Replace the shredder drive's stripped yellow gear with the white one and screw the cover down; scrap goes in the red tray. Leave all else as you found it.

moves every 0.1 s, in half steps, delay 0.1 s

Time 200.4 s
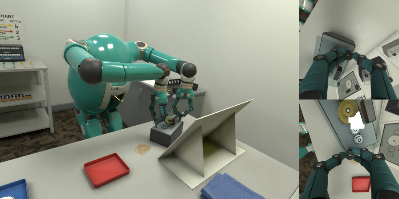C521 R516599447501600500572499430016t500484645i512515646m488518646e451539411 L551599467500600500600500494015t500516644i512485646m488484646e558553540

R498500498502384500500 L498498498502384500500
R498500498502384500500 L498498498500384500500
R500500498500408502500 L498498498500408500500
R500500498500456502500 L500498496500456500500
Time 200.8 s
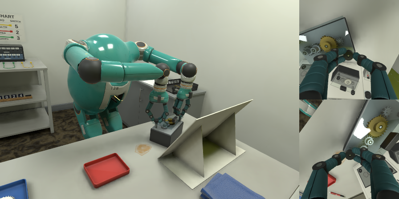C521 R516599447501600501600499510016t500484645i512515645m488518646e450539410 L550599467500600500569500572015t500517645i512486646m488484646e558553540

R500500500500488500500 L500498496500488500500
hold
hold
L500500500500500500500
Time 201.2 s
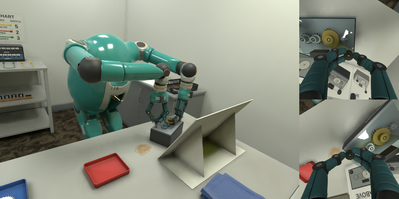C521 R516599447500600500596500530016t500484645i512515645m488517646e450539410 L550599467499600500553500585015t500517645i512486646m488484646e558554540

hold
hold
hold
L500500500
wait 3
R500500500500504500500t500508497i500493498m500491497 L500498498500504500500t500490497i500506498m500508498
R500500500500508500500t500502499i500498499m500497499 L500498498500510500500t500497499i500502499m500502499
R500500500500514500500t500499500i500501500m500501500 L500498498498514500500t500501500i500499500m500499500
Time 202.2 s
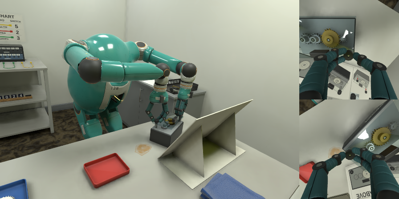C521 R516599447500600500596500528016t500483645i512515645m488517646e450539410 L550599467499600500554500584015t500517645i512486646m488484646e558554540

R498500500500524500500t500498500i500503500m500502500 L500498498498524500500t500502500i500498500m500498500
R498500502500560500500t500497500i500504500m500503500 L502498498500560500500t500503500i500497500m500496500
R500500500500598500500t500495500i500505500m500504500 L502498498500598500500t500504500i500494500m500495500
R500500502500614500500t500494500i500507501m500506500 L500500498498614500500t500506500i500492500m500494500
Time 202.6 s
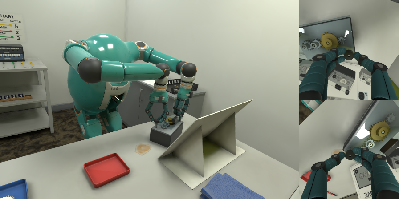C521 R516599447500600500600500504021t500481645i512517646m488520647e450539410 L550599467499600500573500568020t500520645i512484646m488482646e558553540

R500500502498618498500t500495500i500506501m500504500 L500500498498616500500t500505500m500495500
R502500502498618498500 L500500498498618500500t500503500
R502500500500620498500 L500498498498618500500i500498500
R502500500500620500500 L500500500498618500500
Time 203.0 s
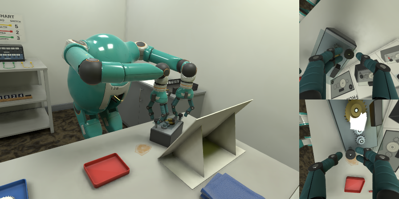C521 R516599447501600500567499426033t500475645i512524646m488525647e451540410 L550599466500600500599500488033t500526645i512476646m488476646e559550540

R502498502500618500500i500501500 L500500500498618500500
R502498502500620498500 L500500498498618500500
R502500498498620498500 L498500498498618500500
R500500498500620500500 L498500498498618500500
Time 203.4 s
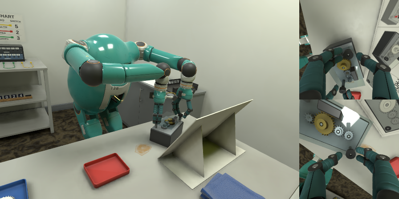C521 R516599447500600500484500401034t500474645i512525646m488525647e451541411 L550599466500600500554500416033t500526645i512475646m488476646e559547540

R502500498500620500500e502500500 L498500500498618500500
R502500500500618500500 L498500502500618500500
R502500500498618498500 L498498502498618500500
R500500498498618498500 L498498500498618502500
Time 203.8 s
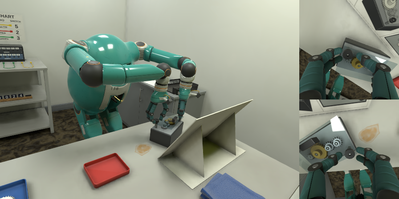C521 R517599447499600500413500451034t500474645i512525646m488525647e451542411 L550599466501600500469500405033t500526645i512475646m488476646e560546540

R500502498500620500500 L498502500500618502500
R500502498500620500500 L498502500498618500500
R498500498498620500500 L500500502498618500500
R498500500498618498500 L502500504498616500500
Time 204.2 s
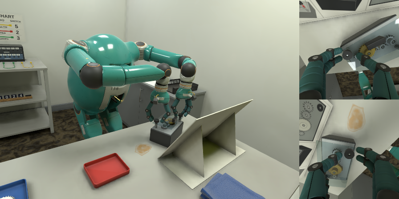C521 R517599446499600500407499538034t500474645i512525646m488525647e451544411 L549599466500600500406500465033t500526645i512475646m488476646e560544540

R500500500500618498500 L500500502498618500500
R498502500500618500500 L500500500498620500500
R498502498500618500500 L502500500498618500500
R498500500500620500500 L502500502500618500500
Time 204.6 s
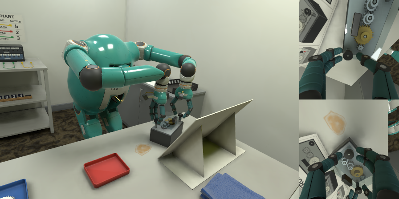C521 R516599446500600500470500596034t500474645i512525646m488525647e451546411 L550599467500600500413500550033t500526645i512475646m488476646e560543541

R498500500500612500500 L500500502500610500500
R498500500498568500500 L500500502500568502500
R500500500498526500500 L502500500500526502500
R500500500 L502500500
